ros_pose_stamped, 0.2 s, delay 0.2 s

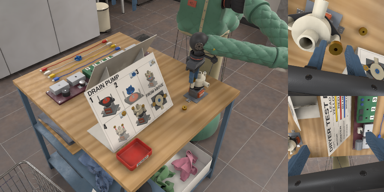R 750 -116 469, 0 0 -100, 0 -100 0, 110. L 666 242 142, 0 0 -100, 100 -1 0, 37. Base. Camera 1681 646 948, -62 -43 -65, -57 82 0
right_pose: {position: {x: 0.7502, y: -0.1161, z: 0.4686}, orientation: {x: 1.000, y: 0.000, z: -0.001, w: 0.001}}
right_gripper: {position: 0.1100}
left_pose: {position: {x: 0.6656, y: 0.2415, z: 0.1423}, orientation: {x: 0.712, y: 0.703, z: -0.003, w: 0.001}}
left_gripper: {position: 0.0370}
base: {forward: 0.0000, left: 0.0000, turn_left: 0.000}

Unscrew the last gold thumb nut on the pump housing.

right_pose: {position: {x: 0.7501, y: -0.1162, z: 0.4687}, orientation: {x: 1.000, y: 0.000, z: -0.001, w: 0.002}}
left_pose: {position: {x: 0.6663, y: 0.2413, z: 0.1420}, orientation: {x: 0.851, y: 0.525, z: -0.003, w: 0.000}}
left_gripper: {position: 0.0398}
base: {forward: 0.0001, left: 0.0001, turn_left: 0.000}
